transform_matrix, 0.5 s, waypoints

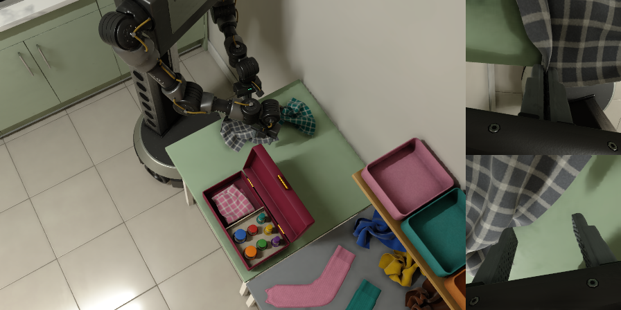R 509 -35 53, -1 -8 -100, 98 19 -3, 60. L 351 77 40, 13 -8 -99, -50 -87 0, 3. Base. Camera 857 -807 1753, -22 34 -91, 80 60 3
right matrix: -0.194 0.981 -0.012 0.509 0.978 0.192 -0.076 -0.035 -0.072 -0.026 -0.997 0.053; gripper: 0.060
left matrix: 0.857 -0.498 0.132 0.351 -0.492 -0.867 -0.078 0.077 0.153 0.001 -0.988 0.040; gripper: 0.003
base: 0.000 0.000 0.000

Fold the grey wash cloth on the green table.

right matrix: -0.487 0.873 -0.001 0.517 0.871 0.486 -0.069 -0.016 -0.060 -0.035 -0.998 0.045
left matrix: 0.857 -0.499 0.132 0.351 -0.493 -0.867 -0.077 0.077 0.153 0.001 -0.988 0.040; gripper: 0.002
